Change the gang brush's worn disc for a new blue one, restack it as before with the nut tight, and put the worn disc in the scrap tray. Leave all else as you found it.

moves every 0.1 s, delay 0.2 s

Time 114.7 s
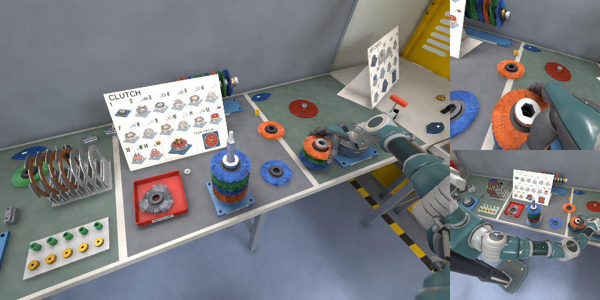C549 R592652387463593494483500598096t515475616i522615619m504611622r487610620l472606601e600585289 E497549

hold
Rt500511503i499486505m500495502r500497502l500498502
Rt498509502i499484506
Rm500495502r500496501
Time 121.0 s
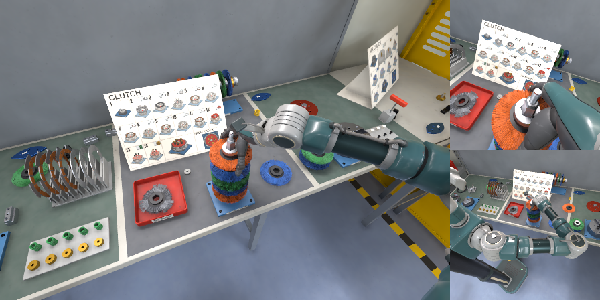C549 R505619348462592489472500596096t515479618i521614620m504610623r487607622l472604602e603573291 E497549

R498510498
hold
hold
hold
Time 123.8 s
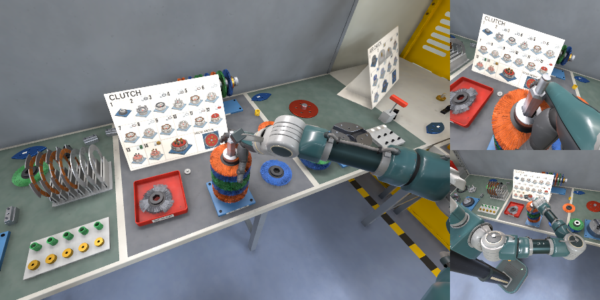C549 R505623348462592489471500596096t515470612i521624613m504623613r488625610l471620589e603575291 E497549

hold
R499493499
R499485499
R499474499
R499464498
R499451499
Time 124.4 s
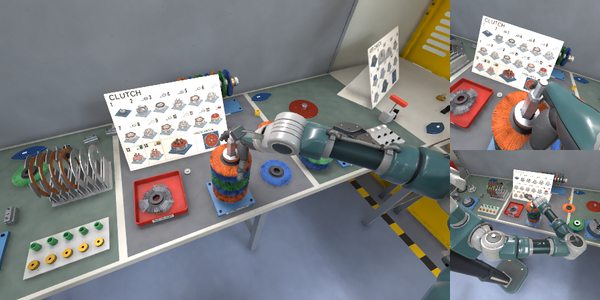C549 R505619348462592489471500596096t515470612i521624613m504623613r488625610l471620589e604572291 E497549

R500441500
R506438503500500499500e501471503
R517444507500500497500
R536465515501500496500
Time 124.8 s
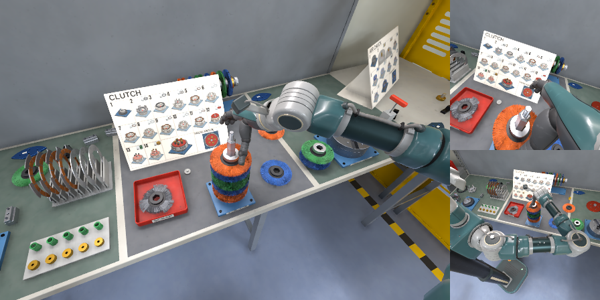C549 R506597349462592489471499596096t515470612i521624613m504623613r488625610l471620589e604562292 E497549

R552486522502499495500
R560497526503498494500
R560500526503498493500
R559501525502499493500e510497486
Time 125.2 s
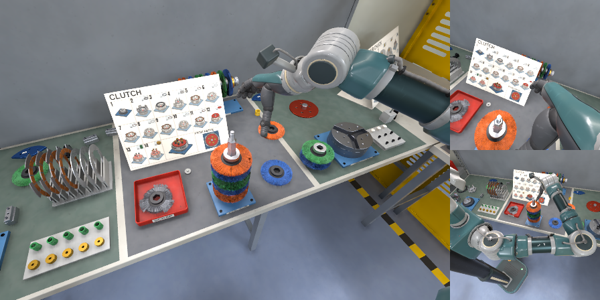C549 R523584357468594491470499596096t515470612i521624613m504623613r488625610l471620589e610558286 E497549

R559501525502499493500e507497490
R559505525503499493500e506499491
R558510525503498493500
R557517524503498493500
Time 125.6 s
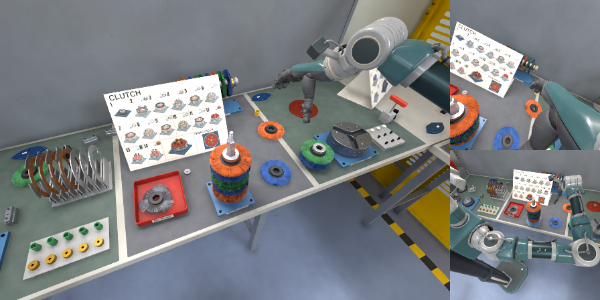C549 R547585367476597494469499595096t515470612i521624613m504623613r488625610l471620589e613557282 E497549

R554525523504499493500
R548535520504499492500
R542543517503499492500
R534552514503498493500
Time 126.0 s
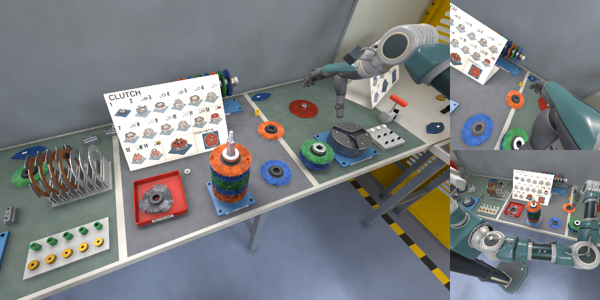C549 R575594380487599499466497594096t515470612i521624613m504623613r488625610l471620589e613561280 E497549

R526558511503498494500e495516504
R517563507503499495500
R510563504503500495500
R504559500502499496500
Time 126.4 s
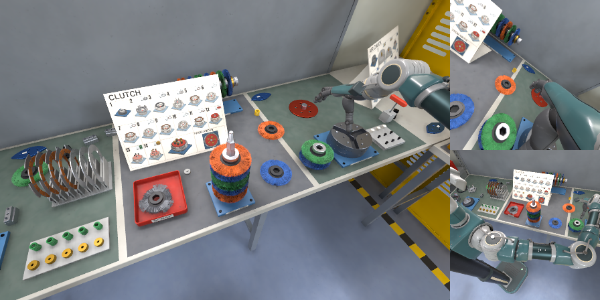C549 R589614386495600501464497593096t515470612i521624613m504623613r488625610l471620589e612566282 E497549

R500551499502499497500
R499537498
R498524498501500499500
R498511499
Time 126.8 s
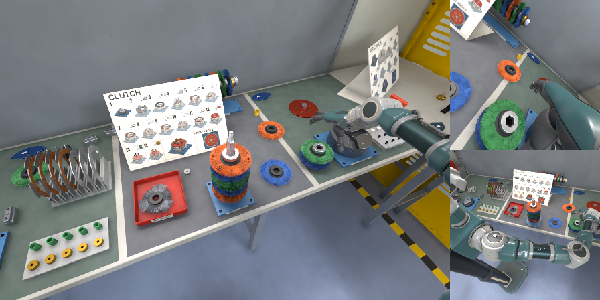C549 R593642387501600504463496593096t515470612i521624613m504623613r488625610l471620589e608576284 E497549

R498503498500500499500
hold
hold
hold
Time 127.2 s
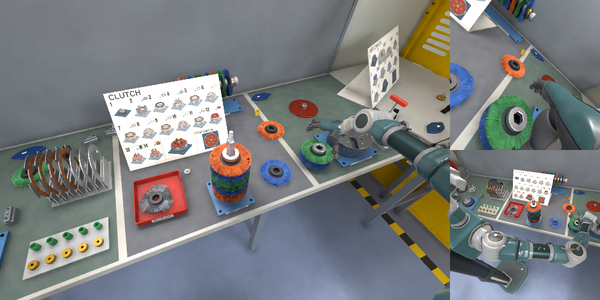C549 R593647387502600505463497593096t515470612i521624613m504623613r488625610l471620589e607578284 E497549

R498499499
hold
R498498499
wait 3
R498506498
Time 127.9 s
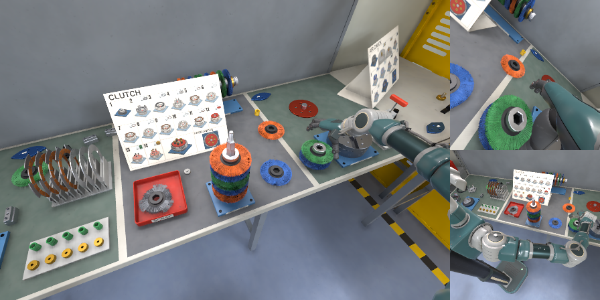C549 R592646388503600505463496593096t515470612i521624613m504623613r488625610l471620589e607578284 E497549

R497514497
R497522497
R498525498e491511506
R497521498
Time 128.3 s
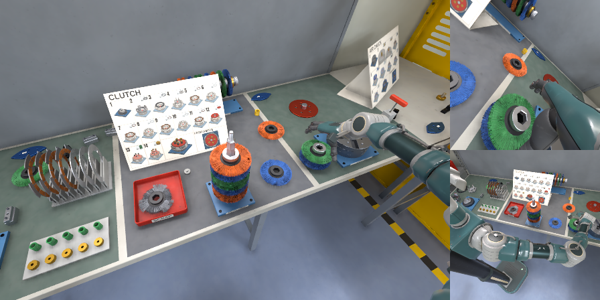C549 R592652387503600505463497593096t515470612i521624613m504623613r488625610l471620589e606580285 E497549

R498514498
R499507498
R499502498
hold
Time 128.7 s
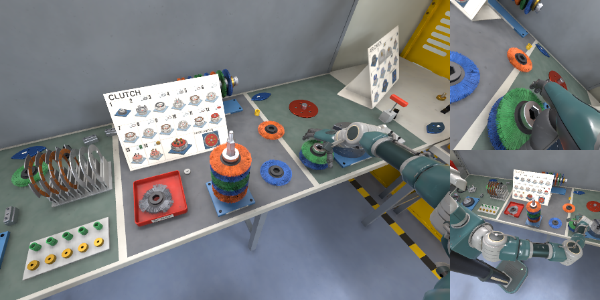C549 R592660387503600505463497593096t515470612i521624613m504623613r488625610l471620589e604583286 E497549

Rt500501501i500496503m500499502r500496503l501497503
Rt500506505i500490507m500493506r500491506l501492507
Rt500511507i500486509m500489509r500487508l501489510
Ri500488507m500488508r500488508l500489508
Rt500501501i500500499m500487506r500489505l500491507
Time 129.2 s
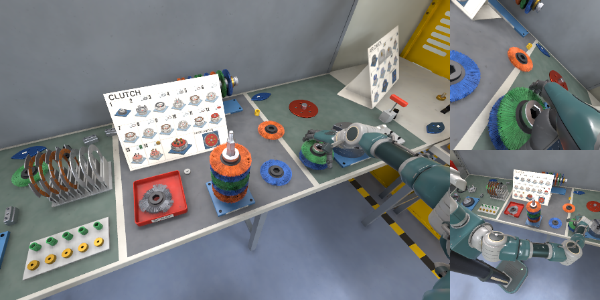C549 R592660387503600505463496593096t515474615i521618617m504619618r488618615l472614595e604583286 E497549

R499500498t500501499i500493502m500500498r500497502l500498502
Rt500508503i500492503
Rt499514505i499490504m501501498
Rt499512505m501498500r500498500
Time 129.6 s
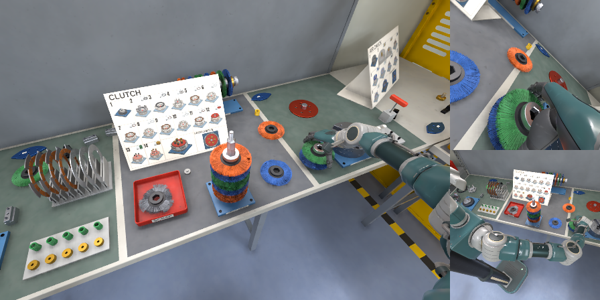C549 R592659387503600505463496593096t516475616i521614619m504613622r488609620l472606601e604583286 E497549

Rt499511504i499486506m500493503r500496501l500499501
Rt498509503i499484506
Rr501497501
Rm501494501
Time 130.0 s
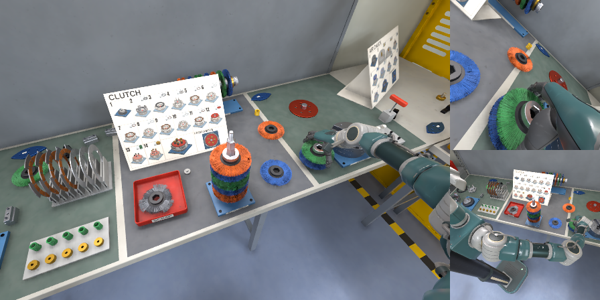C549 R592659387503600505463496593096t516479619i522615619m504614621r487610620l472605602e604583286 E497549

R499499498
R499494499
R499486499500500500500
R498472499t497510502i498485505r501497501
R498461498
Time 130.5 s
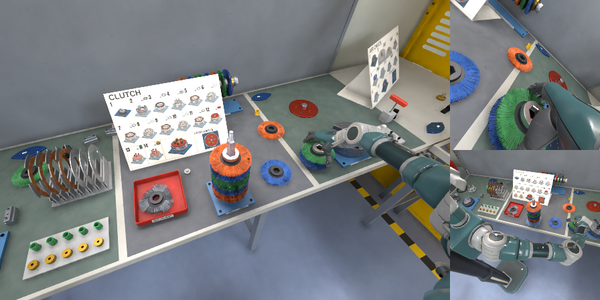C549 R592658387503600505463497593096t516479619i522615620m504613621r487610620l472604602e605582285 E497549

R499453498
R499450499e508480498
R497448499t496508502r501496501e507479499
R495449498e506481498
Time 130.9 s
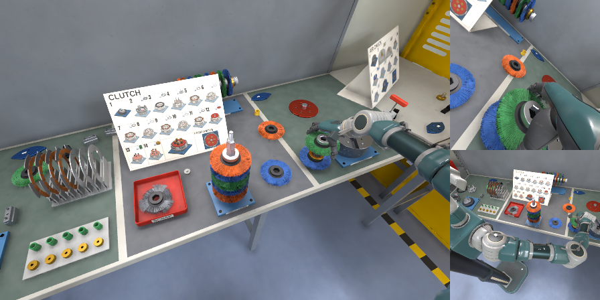C549 R592641387502600505463496593096t516480619i522615620m504614621r487610620l472604602e609574283 E497549

R493449496e506482496
R489449495
R485451493
R481453491
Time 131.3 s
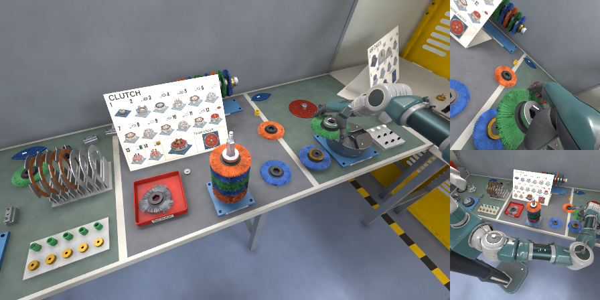C549 R590620386502600505463496593096t515480618i522615620m504614621r487610620l472604602e612566281 E497549

R476456488500501499500
R470459486
R461461483
R453464479e499488503
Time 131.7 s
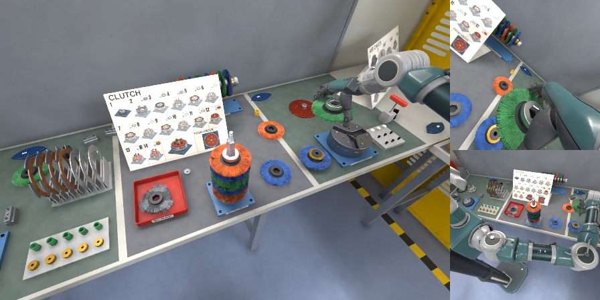C549 R581601382503600505463496593096t515480618i522615620m504614621r487610620l472604602e614561279 E497549

R445471475e497489505
R440478473500500500500e495492509
R438486472
R438492472t497507502m501493502r502496501
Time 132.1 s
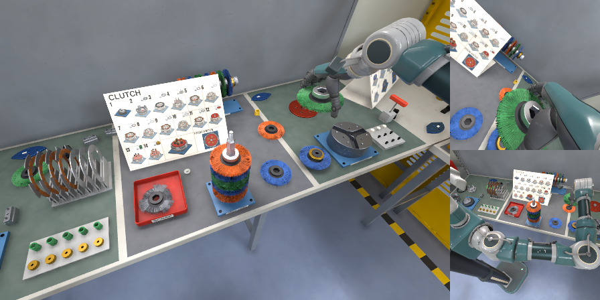C549 R560587373503600505463496593096t515480618i522615620m504614621r487610620l472604602e613556282 E497549

R437496472
R436498472e481497524
R436498471500500501500e477494526
R438500471
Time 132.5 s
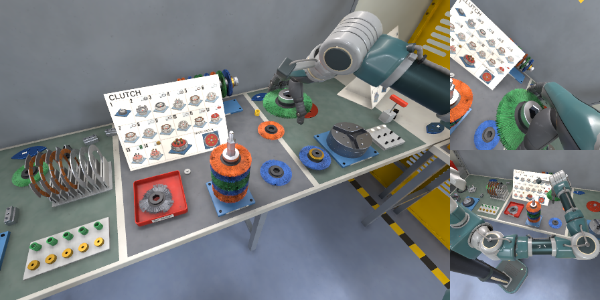C549 R533584361503600505463497593096t515480618i522615620m504613622r488610620l472604602e606555291 E497549

R446506475500500500500
R457513480
R475518487
R490518494
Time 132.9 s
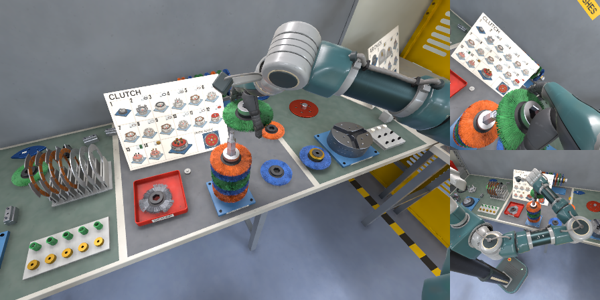C549 R509586350503600505463497593096t515480618i522615620m504613622r488610620l472604602e594554302 E497549

R498512497
hold
R498499499
hold
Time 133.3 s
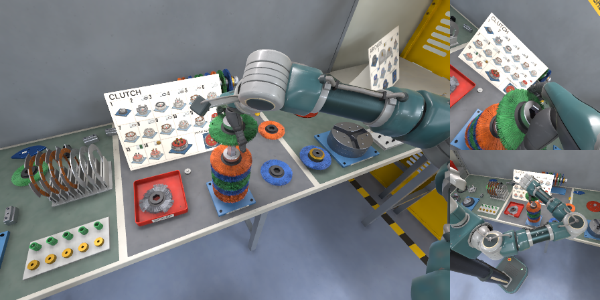C549 R505592347502600504463497593096t515480618i522615620m504613622r488610620l472604602e593557303 E497549

R498500499
R498508499501501500500
R497516499
R497518499
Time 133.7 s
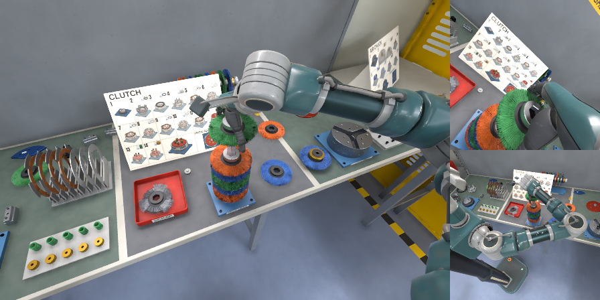C549 R505593348502600505463497593096t515480618i522615620m504613622r488610620l472604602e593557303 E497549

R498516499t498507502i497485505r502496501e500506499
R499514499e503503498
R499511499e503504498
R499509498
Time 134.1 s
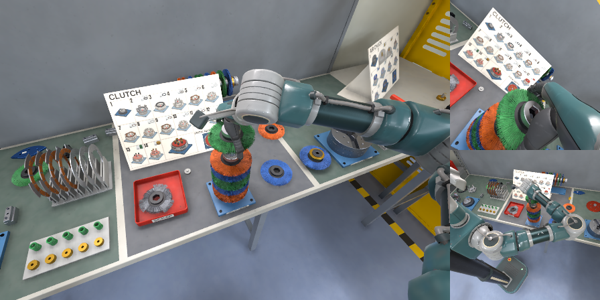C549 R504601348503600505464496593096t515479618i522615620m504613622r488610620l472604602e593561303 E497549

R499508498
R499507499
hold
hold
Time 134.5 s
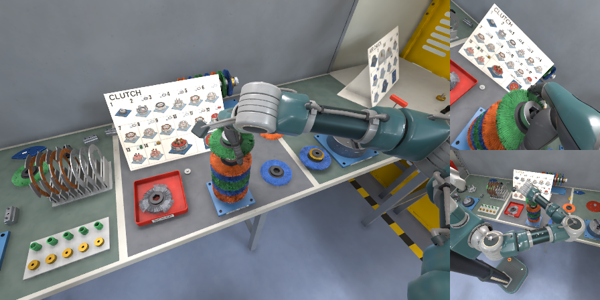C549 R504605348503600505464496593096t515479618i521614620m504613622r488609620l472604602e593563303 E497549

R498507499
R498516499
R498519499
R498515499
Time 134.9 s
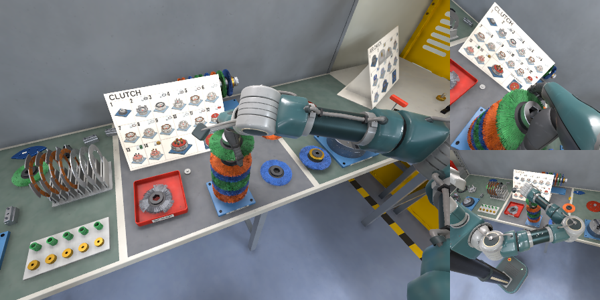C549 R504608348502600505464496593096t515479618i521614620m504613622r488609620l472604602e593565303 E497549

R498511498
R498508498
hold
R499501499t500507502i498485505m500494501
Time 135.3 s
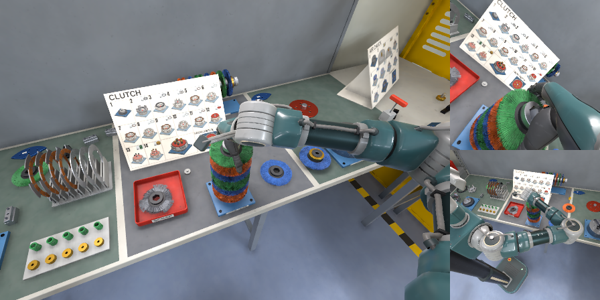C549 R504614348503600505464496593096t515479618i521614620m504613622r488609620l472604602e592567302 E497549

hold
hold
Rt502503502i499493503m500497501r501498501
Rt499500500i500501500m501500500r500501500
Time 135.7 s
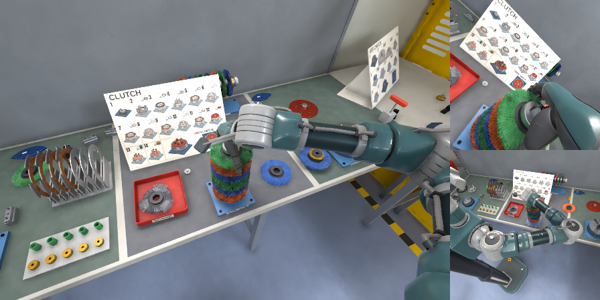C549 R504615348502600505464496593096t515479618i521614620m503613622r488609620l472604602e593568302 E497549

Rt499500499i500501499m500501499r500501499l500501499
Rt498499499i500501499m500502499r500502499l500502498
Rt500498499i500501499m500502498r500502498l500503498
Rt498497498i500502498m500503498r500503498l500504498
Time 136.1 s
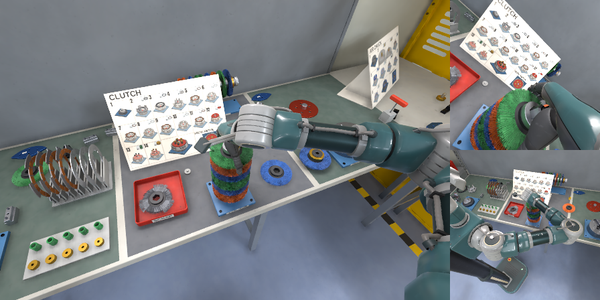C549 R504615348503600505464496593096t515477617i521616619m503615621r488611619l472605601e593568302 E497549

Rt499492495i500508494m500508494r500510493l500511492
Rt499492493i500507494m501508494l499511490
Rt501497497r500509494
Rt501501500i500501499
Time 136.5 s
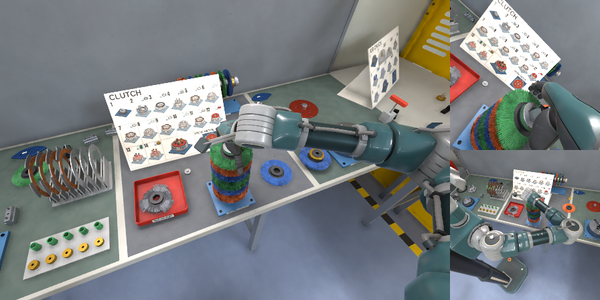C549 R504615348502600505464496593096t514468612i521623614m504622615r488620613l472615594e593568302 E497549

Rt501502502l499504496
R499499498
hold
hold
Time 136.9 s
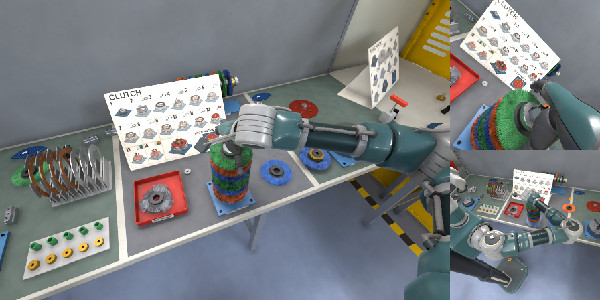C549 R504615348503600505464496593096t515470612i521624612m504624614r488624610l471618591e593568302 E497549

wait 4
R500500498
hold
hold
R499493499
R499485499
R499474498
